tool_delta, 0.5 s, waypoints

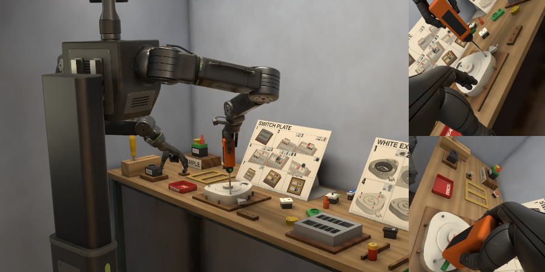R 78 442 1930, 1 100 0, -18 0 98, 36, tips 14 15 104, 17 64 105, 4 64 105, -11 63 102, -23 59 92. L -136 517 1941, 0 100 0, -98 0 -19, 81, tips 13 11 103, 20 -89 104, 5 -90 105, -8 -34 55, -18 -33 50. Base. Camera 669, -1 20 98, 100 3 0

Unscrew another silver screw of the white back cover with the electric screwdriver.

R500500508501501500486t501534488i500479495m500491498r500495499l500500500 L499499499t500500500i500500500m500500500r500500500l501500500 B500500500
